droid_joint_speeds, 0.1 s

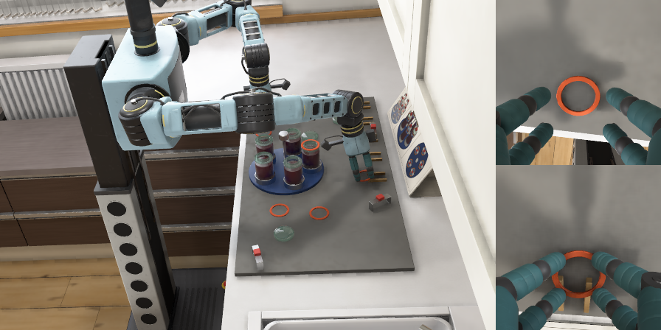R joints 100 13 -121 65 -80 63 137, 610 -100 34, 20 -4 -98, -4 100 -5, 21, tips 19 -18 131, 19 19 132, -19 21 131, -19 -20 131. L joints 87 55 -95 136 -97 86 -1, 328 149 61, 0 0 -100, 14 -99 0, 47, tips 18 32 132, 19 -31 131, -19 -31 131, -19 31 131. Torso joints 729. Base. Camera 456 -1433 1064, -10 80 -59, 99 5 -9

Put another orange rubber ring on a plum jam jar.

[0.20, 0.08, 0.18, 0.10, 0.23, 0.34, -0.28, 0.94, 0.000, 0.000, 0.000, 0.000, 0.000, 0.000, 0.000, 0.000, 0.000, 0.000, 0.000, 0.000, 0.00, 0.00, 0.00, 0.02, 0.00, 0.00, 0.01, 0.58, 0.000, 0.000, 0.000, 0.000, 0.000, 0.000, 0.000, 0.000, 0.000, 0.000, 0.000, 0.000, 0.000, 0.000, 0.000, 0.00]
